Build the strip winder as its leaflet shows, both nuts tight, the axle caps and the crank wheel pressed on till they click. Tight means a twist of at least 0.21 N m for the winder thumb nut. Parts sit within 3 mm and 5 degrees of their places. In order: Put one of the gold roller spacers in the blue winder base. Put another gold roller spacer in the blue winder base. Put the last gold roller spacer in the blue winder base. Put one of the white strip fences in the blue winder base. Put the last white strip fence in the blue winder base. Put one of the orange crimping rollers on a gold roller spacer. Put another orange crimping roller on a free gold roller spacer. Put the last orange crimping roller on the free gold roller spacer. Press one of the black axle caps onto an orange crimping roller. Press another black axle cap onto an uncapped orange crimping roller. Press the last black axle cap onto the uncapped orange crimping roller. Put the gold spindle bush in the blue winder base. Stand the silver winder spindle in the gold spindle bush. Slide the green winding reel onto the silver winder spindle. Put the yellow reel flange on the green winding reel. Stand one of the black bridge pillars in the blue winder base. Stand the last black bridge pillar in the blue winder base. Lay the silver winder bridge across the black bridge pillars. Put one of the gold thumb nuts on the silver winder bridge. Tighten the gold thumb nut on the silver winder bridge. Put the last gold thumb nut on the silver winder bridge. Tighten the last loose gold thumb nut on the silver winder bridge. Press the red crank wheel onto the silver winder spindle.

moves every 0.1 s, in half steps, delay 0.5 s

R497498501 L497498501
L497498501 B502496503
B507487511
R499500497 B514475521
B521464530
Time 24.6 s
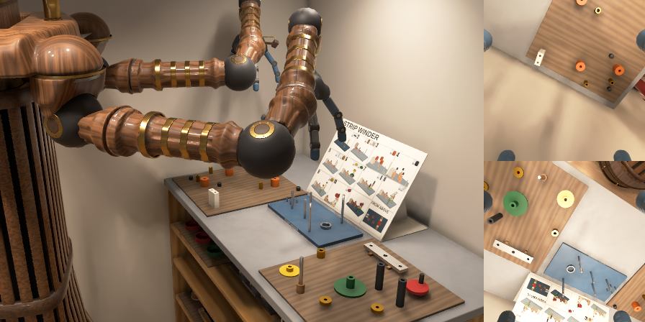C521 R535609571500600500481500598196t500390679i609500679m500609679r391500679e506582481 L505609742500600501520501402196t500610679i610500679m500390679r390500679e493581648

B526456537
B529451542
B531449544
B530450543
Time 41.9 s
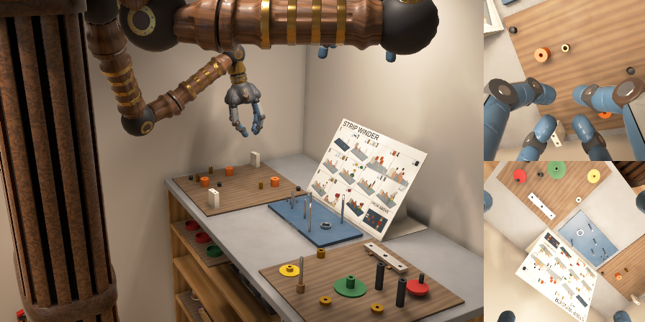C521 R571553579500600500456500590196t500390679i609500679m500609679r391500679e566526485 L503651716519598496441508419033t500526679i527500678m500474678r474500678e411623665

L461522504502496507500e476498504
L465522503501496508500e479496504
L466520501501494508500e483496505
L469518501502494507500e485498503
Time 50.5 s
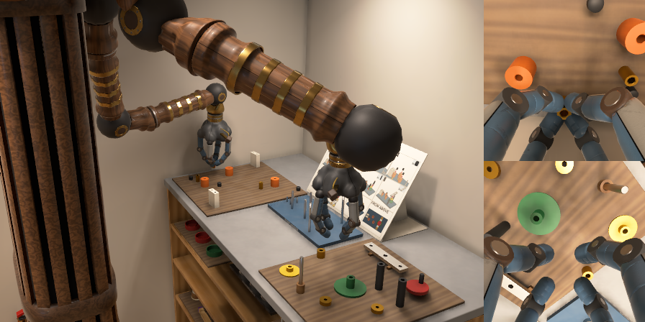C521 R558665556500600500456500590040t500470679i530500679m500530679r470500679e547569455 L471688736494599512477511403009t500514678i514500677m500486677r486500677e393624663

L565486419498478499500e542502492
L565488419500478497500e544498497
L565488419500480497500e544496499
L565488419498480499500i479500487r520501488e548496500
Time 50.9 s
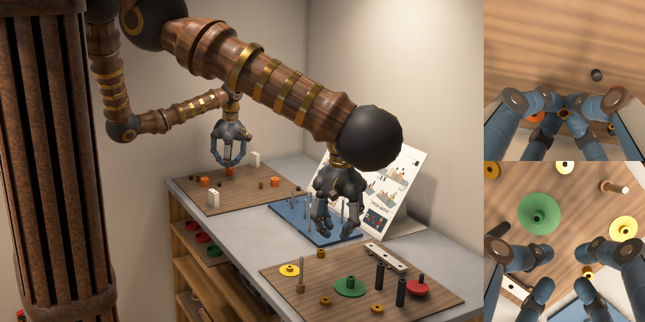C521 R559665555500600500456500590040t500470679i530500679m500530679r470500679e547569455 L485683718493599510494510401009t500514678i514500677m500486677r486500677e402627658

L563486417498478499500e551494500
L565484416498478499500e553490501
L566484417500480497500e554488502
L565486419500480497500i480499487m500520488e557486502
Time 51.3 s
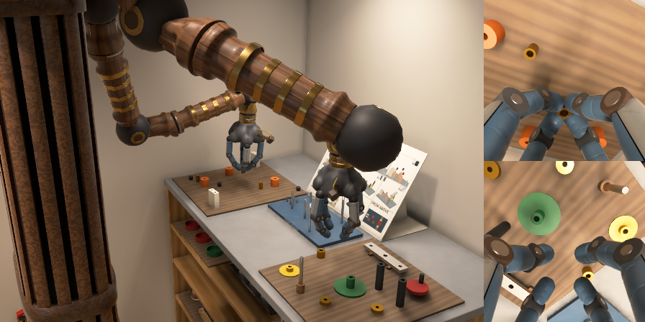C521 R559665555500600500456500590040t500470679i530500679m500530679r470500679e547569455 L500680700492599509511510401009t500514678i514500677m500486677r486500677e410628655

L564488420497478498500e560486499
L563488417497478498500e562484496
L565486416498480499500e565480496
L565484419500480497500e567478492
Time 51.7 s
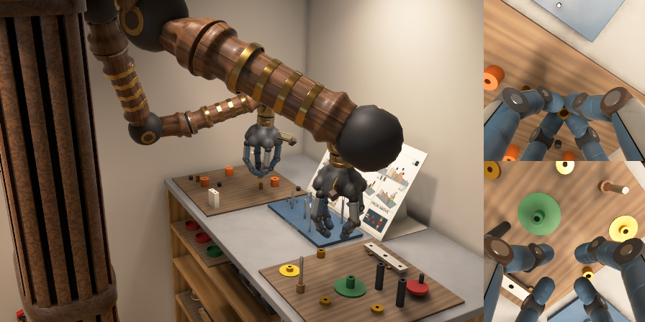C521 R559665555500600500456500590040t500470679i530500679m500530679r470500679e547569455 L515677682491599507527509404009t500514678i514500677m500486677r486500677e421627655

L564488420498480496500t500486491i480500488r519500488e566478488
L556498430497478498500m500520488e560480486
L545506444498478499500
L530514462500482497500
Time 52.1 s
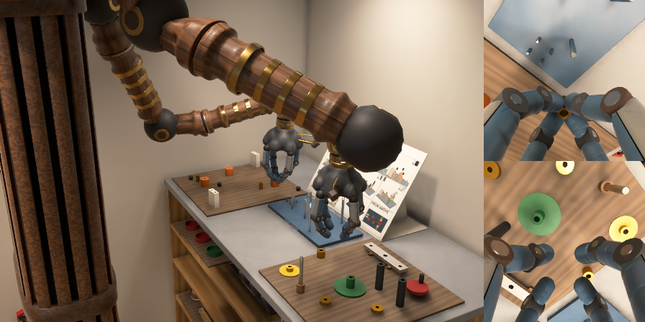C521 R559665555500600500456500590040t500470679i530500679m500530679r470500679e547569455 L530675664490599505543508410009t500514678i514500677m500485677r486500677e434624654

L515516481500484497500
L504512495498488499500
L498506499
hold
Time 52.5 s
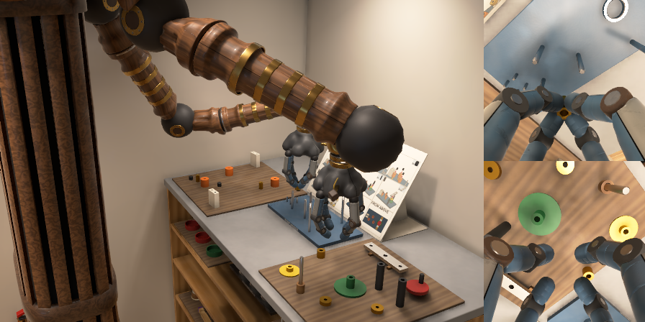C521 R559665555500600500456500590040t500470679i530500679m500530679r470500679e547569455 L544673646490599503557508418009t500514678i514500677m500485677r486500677e448619651

hold
hold
hold
L496498502
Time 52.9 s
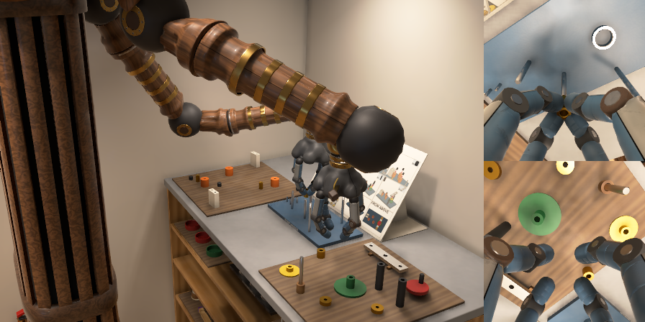C521 R559665555500600500456500590040t500470679i530500679m500530679r470500679e547569455 L549676640489599502566508426009t500514678i514500677m500485677r486500677e452618648

L496498505
L496498505
hold
hold
hold
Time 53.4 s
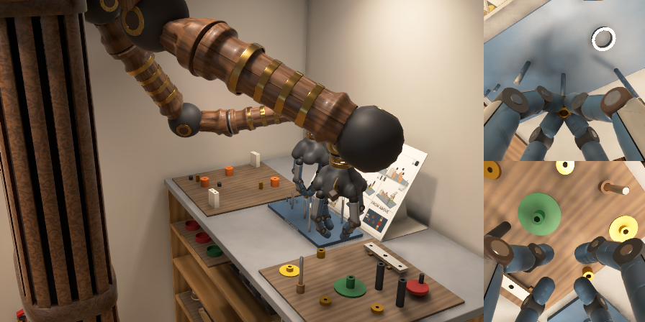C521 R559665555500600500456500590040t500470679i530500679m500530679r470500679e547569455 L549677640490599501566508426009t500514678i514500677m500485677r486500677e452619648

L494500501499500492500
L492500501498500486500
L489500501497500488500
L492500501499502492500
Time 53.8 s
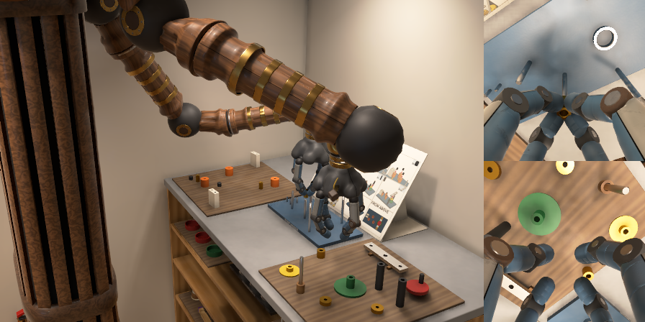C521 R559665555500600500456500590040t500470679i530500679m500530679r470500679e547569455 L549677641490599501566508426009t500514678i514500677m500485677r486500677e452619649

L494508501501502496500
L497512500
L499516502
L499516502
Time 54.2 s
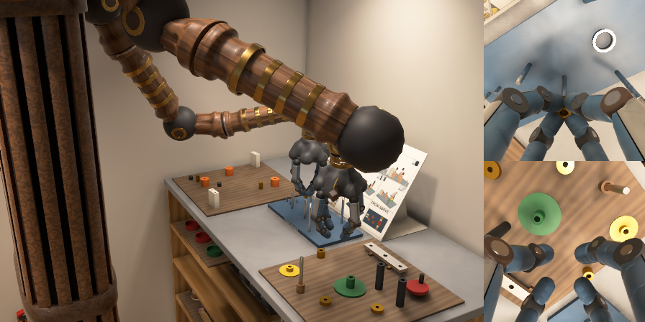C521 R559665555500600500456500590040t500470679i530500679m500530679r470500679e547569455 L549677641496600500567503426009t500514678i514500677m500485677r486500677e448621648

L497514500
L497510500
L497506500
hold
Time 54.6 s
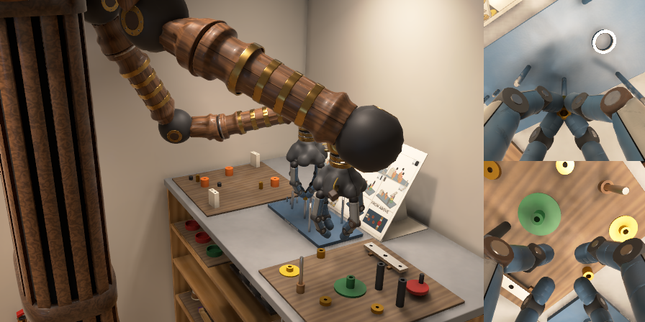C521 R559665555500600500456500590040t500470679i530500679m500530679r470500679e547569455 L549679641499600500566501425009t500514678i514500677m500485677r486500677e445623646

hold
hold
L496510502
L496522502
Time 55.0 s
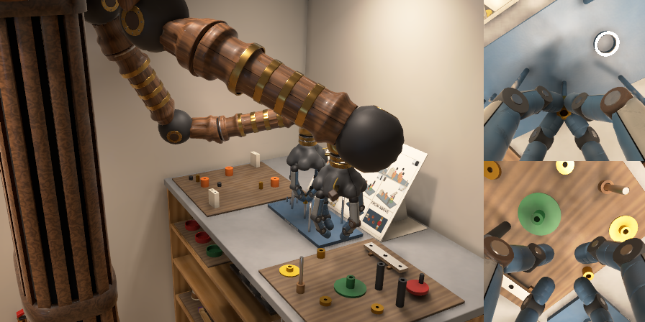C521 R559665555500600500456500590040t500470679i530500679m500530679r470500679e547569455 L549682641499600500566501425009t500514677i514500677m500485677r486500677e445623646

L497538500e500498503
L497548500
L496544502
L497536500t500489494i485500491m501516491r514499492
L497524500t500496498i495500497m500505497r505500497
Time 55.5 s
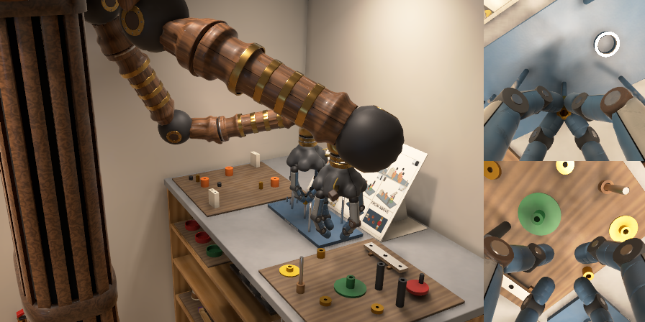C521 R559665555500600500456500590040t500470679i530500679m500530679r470500679e547569455 L549683641499600500566501425009t500514677i514500677m500485677r486500677e444623645

L497514500t500501500i501500500m500499500r499500500
L497504500t500501500i501500500m500499500r499500500
Lt500502500i502500500m500499500r498500500
Lt500502500i502500500m500498500r498500500
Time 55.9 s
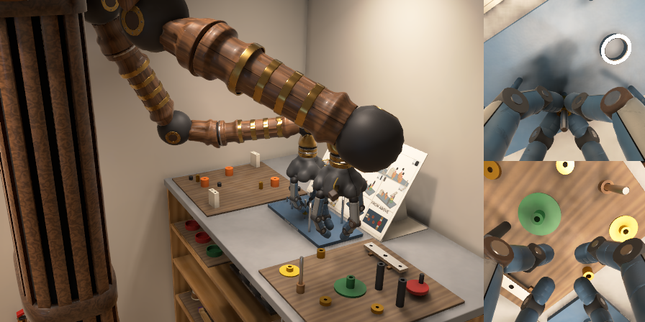C521 R559665555500600500456500590040t500470679i530500679m500530679r470500679e547569455 L549693641499600500566501425009t500514677i514500677m500485677r486500677e444624645

Lt500507500i506500500m500494500r494500500
L497486500t500509500i509500500m500490500r491500500
L497470500t500508501i508500501m500492501r492500501
L496448502
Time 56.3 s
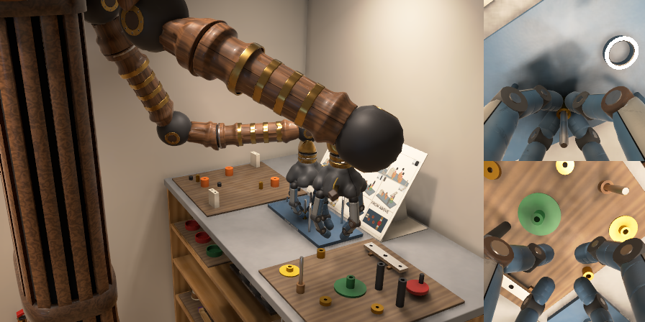C521 R559665555500600500456500590040t500470679i530500679m500530679r470500679e547569455 L549696641499600500566501425013t500515678i516500678m500483678r484500677e444624644

L495432503e508490516
L491430508500502500500t500501500e505490519
L482438516500506500500r499500501
L458456533499512502500
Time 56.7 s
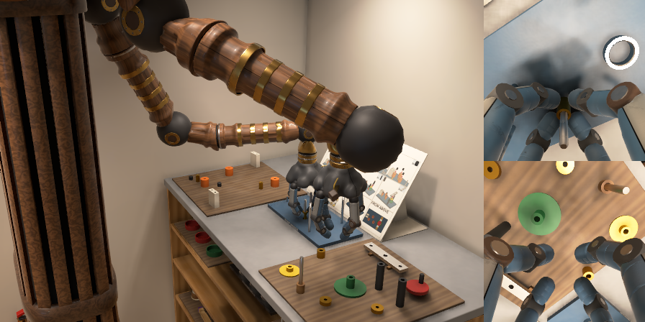C521 R559665555500600500456500590040t500470679i530500679m500530679r470500679e547569455 L549696641499600500566501425024t500522678i521500678m500478678r479500677e443624644

L436472554499514502500
L422486566499516502500
L415496568499516502500e440520498
L415504568500514503500e442518492
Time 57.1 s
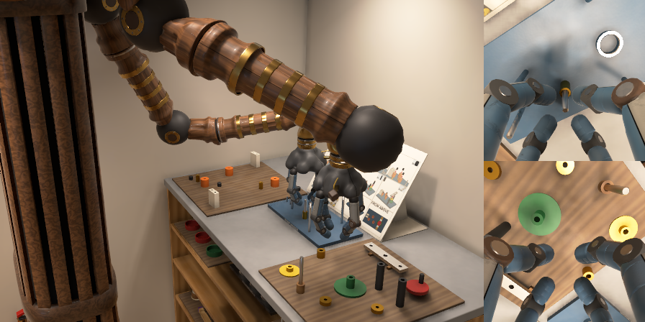C521 R559665555500600500456500590040t500470679i530500679m500530679r470500679e547569455 L548683641500600501566501425033t500526679i526500678m500474679r474500678e443624646

L415506571502514501500e446516485
L417508572502516501500
L417510572500516503500
L417508569502516504500
